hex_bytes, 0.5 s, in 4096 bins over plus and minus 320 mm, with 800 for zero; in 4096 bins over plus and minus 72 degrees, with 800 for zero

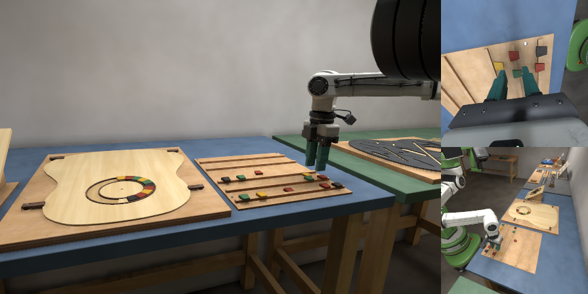R 284 250 760, 0 100 0, 37 0 -93, 34. Base. Camera 295, 1 27 96, 100 -4 0

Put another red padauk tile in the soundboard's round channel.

87881D83D800800800A47800800800
